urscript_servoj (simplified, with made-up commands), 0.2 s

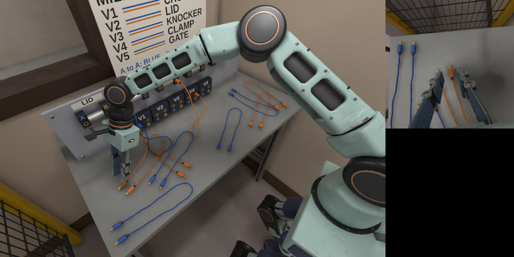R joints 10 58 51 77 -26 53 -56, 587 296 872, -2 37 -93, 100 4 0, 30. Torso joints 304. Camera 178 384 1420, 46 -51 -72, -77 -64 -4
servoj([0.1691, 1.0113, 0.8882, 1.3489, -0.4582, 0.9173, -0.9800])
rq_move(199)
set_torso([0.304])

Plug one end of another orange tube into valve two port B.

servoj([0.0882, 1.0141, 0.8264, 1.3312, -0.5296, 0.9293, -0.8693])
set_torso([0.302])
